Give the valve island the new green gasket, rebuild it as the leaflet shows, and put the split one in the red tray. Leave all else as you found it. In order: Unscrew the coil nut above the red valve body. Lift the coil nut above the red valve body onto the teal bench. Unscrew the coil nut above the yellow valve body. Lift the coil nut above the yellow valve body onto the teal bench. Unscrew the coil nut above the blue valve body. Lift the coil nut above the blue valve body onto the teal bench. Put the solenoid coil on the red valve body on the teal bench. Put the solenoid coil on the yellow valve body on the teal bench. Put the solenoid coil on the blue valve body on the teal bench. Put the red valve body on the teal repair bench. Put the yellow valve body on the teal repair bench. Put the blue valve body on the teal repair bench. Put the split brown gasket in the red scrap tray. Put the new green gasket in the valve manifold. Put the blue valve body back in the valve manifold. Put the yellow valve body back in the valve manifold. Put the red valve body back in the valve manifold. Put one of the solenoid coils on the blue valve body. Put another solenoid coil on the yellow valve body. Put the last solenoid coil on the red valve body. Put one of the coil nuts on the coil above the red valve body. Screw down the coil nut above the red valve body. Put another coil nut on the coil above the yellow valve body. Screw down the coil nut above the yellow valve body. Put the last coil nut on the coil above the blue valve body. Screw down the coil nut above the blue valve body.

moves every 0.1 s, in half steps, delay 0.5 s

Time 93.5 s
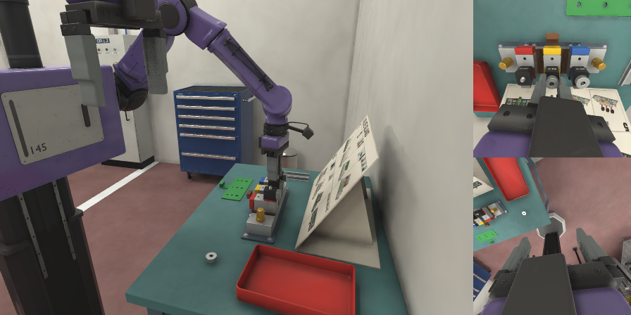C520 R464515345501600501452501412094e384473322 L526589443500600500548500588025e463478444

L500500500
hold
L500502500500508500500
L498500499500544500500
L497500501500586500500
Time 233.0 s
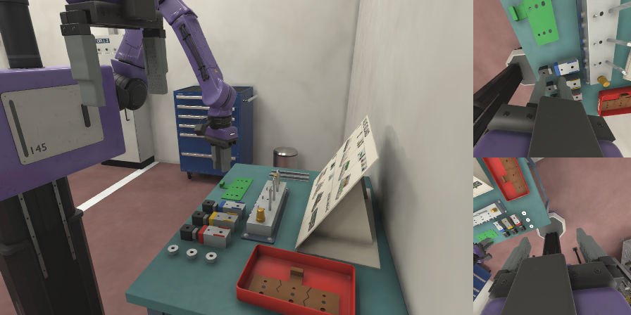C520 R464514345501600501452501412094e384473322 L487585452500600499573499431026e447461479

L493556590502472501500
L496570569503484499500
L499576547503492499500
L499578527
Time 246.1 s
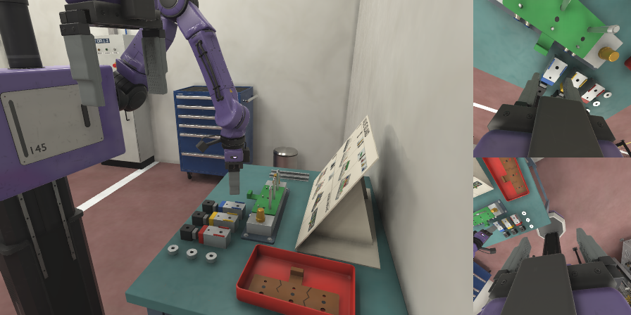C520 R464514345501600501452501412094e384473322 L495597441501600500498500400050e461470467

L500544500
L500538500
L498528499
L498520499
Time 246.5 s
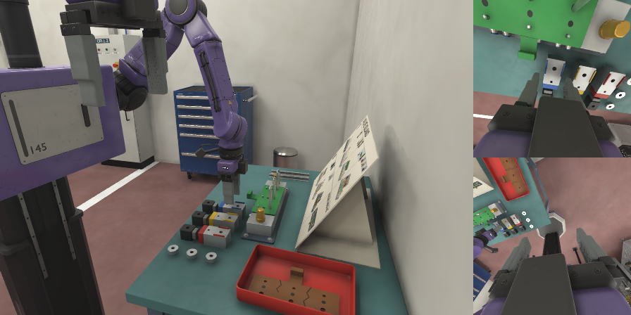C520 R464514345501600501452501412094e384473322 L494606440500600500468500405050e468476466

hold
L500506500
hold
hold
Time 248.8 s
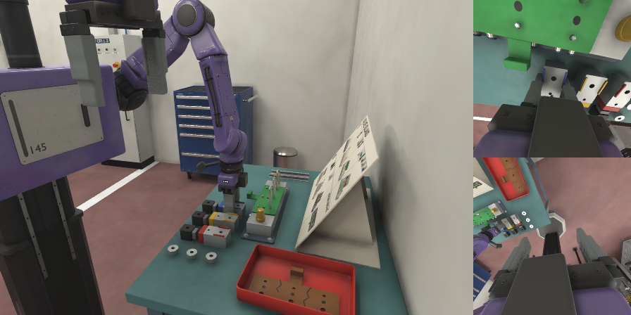C520 R464515345501600501452501412094e384473322 L494614440500600500469500405038e472481461

L503404499
L507402504
L519404511
L532408520
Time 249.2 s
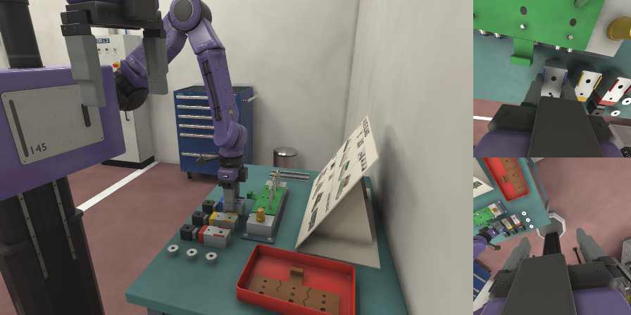C520 R464515345501600501452501412094e384473322 L494607440501600500469500405038e467475465

L550426530
L564444541
L577464548
L582478550e521524537
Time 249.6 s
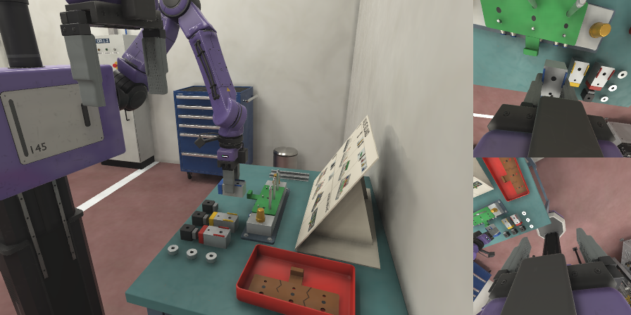C520 R464515345501600501452501412094e384473322 L494594440501600499469500405038e461469473

L580486549
L575488547
L568492543
L562496537
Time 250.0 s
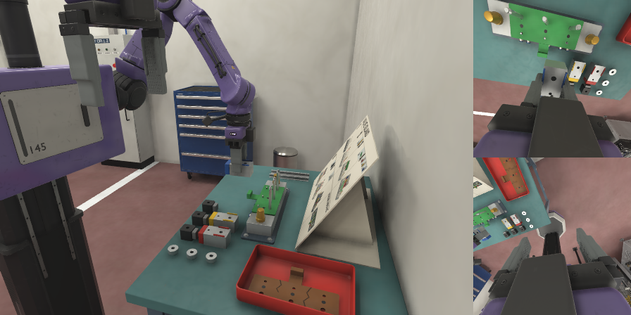C520 R464514345501600501452501412094e384473322 L501581444501600499469500405038e455466482

L551508531
L542516523
L526524515
L514528508
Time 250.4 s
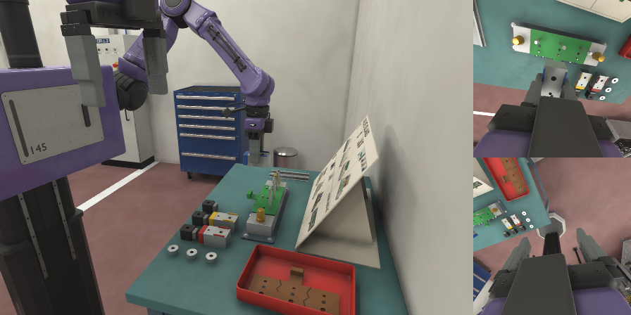C520 R464515345501600501452501412094e384473322 L514577452500600499469499405038e459470487

L503526502
L500520500
L498510499
hold
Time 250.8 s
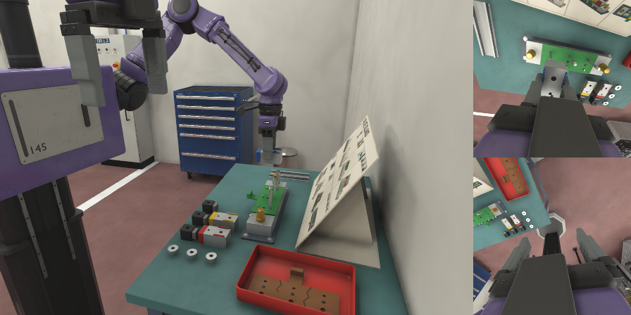C520 R464514345501600501452501412094e384473322 L524578458500600499469499405038e463475489

hold
hold
L500502500
L500504500
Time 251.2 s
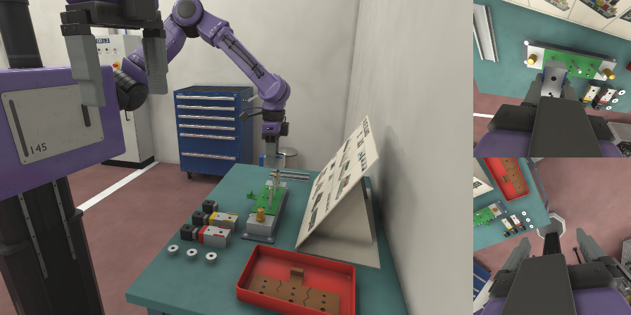C520 R464515345501600501452501412094e384473322 L526583459500600500469500405038e466477488

L502506501
L500508500
L500508500
L500508500500502500500
L500508500
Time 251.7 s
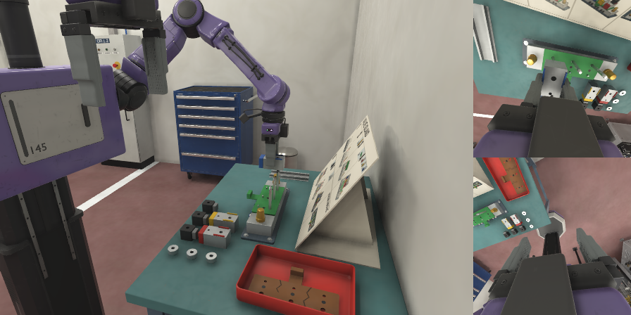C520 R464515345501600501452501412094e384473322 L525584459500600500469500405038e466477488

L500506500
hold
hold
L498500499
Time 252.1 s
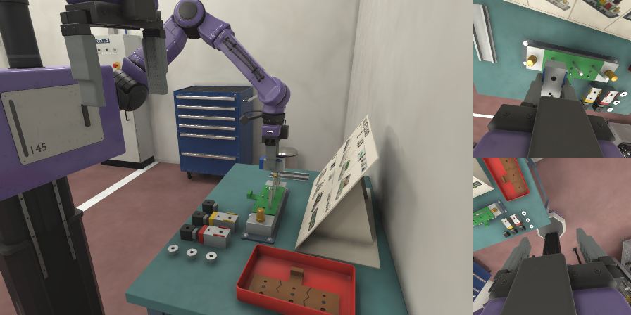C520 R464515345501600501452501412094e384473322 L526585459500600500469500405038e467478488

hold
hold
hold
L500504500e503506506
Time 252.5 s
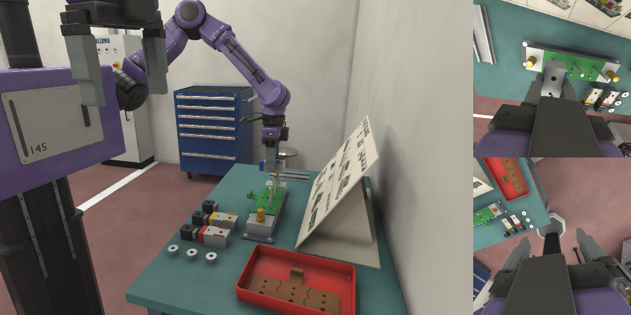C520 R464515345501600501452501412094e384473322 L526586459500600500468500405038e468478488

L500510500
L499520502
L499526502
L500530500
L498532499
L498532499
L497534501
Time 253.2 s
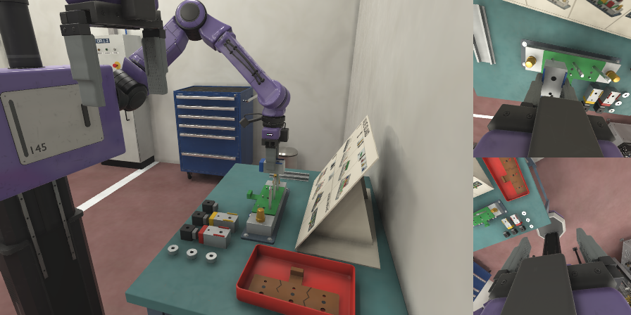C520 R464515345501600501452501412094e384473322 L526588459500600500468500405038e469479488

L499534502
L499534502
L500528500
L498522499
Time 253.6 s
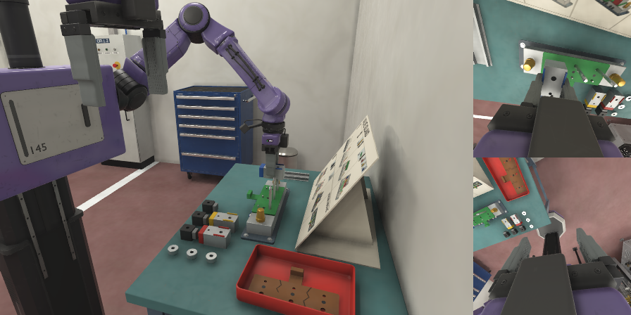C520 R464515345501600501452501412094e384473322 L526593459500600500468500405038e471482487

L498516499
L498514499
L498512499
L498510499
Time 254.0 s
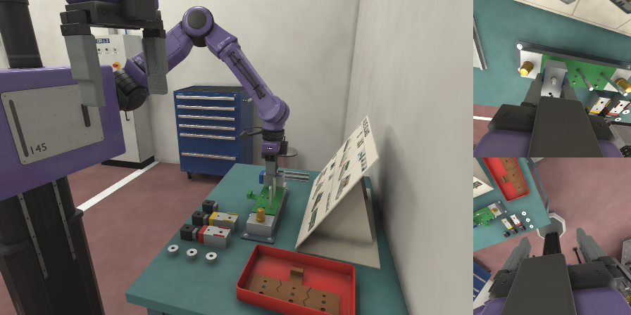C520 R464515345501600501452501412094e384473322 L526599459500600500468500405038e473485486

L497508501
L497508501
hold
hold
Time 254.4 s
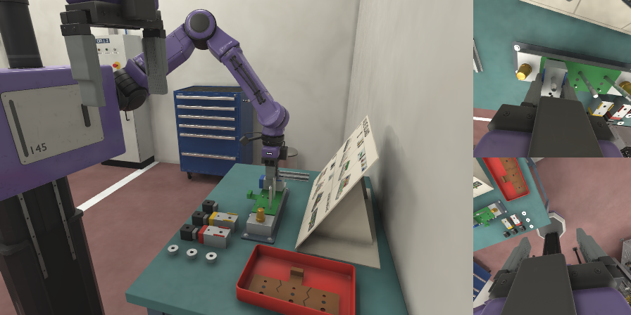C520 R464515345501600501452501412094e384473322 L526602459500600500468500405038e475486485

hold
hold
L499500502
L499500502500500500514
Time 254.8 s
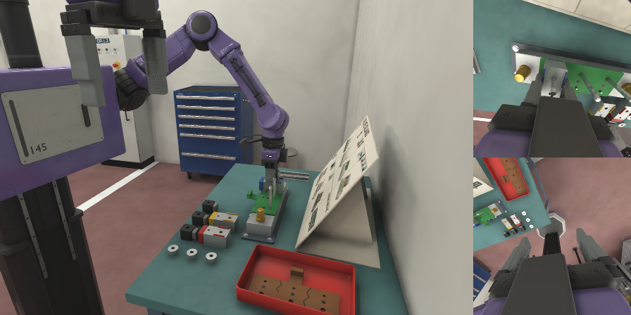C520 R464515345501600501452501412094e384473322 L526603459501600499468500405038e475487485

L499500502500500500509
hold
hold
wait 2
L499488497
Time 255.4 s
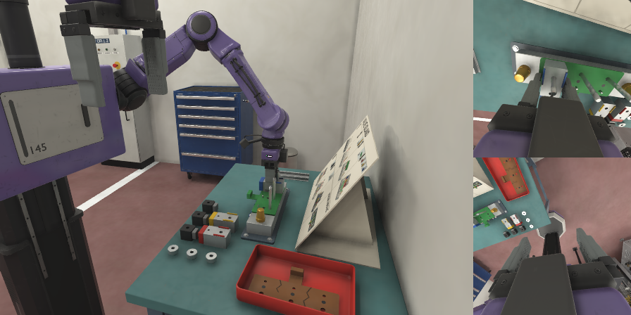C520 R464515345501600501452501412094e384473322 L526603459500600500468500405052e475487485

L498478499
L500468500
L500462500
L500454500
L499446497e476476514
L497430498
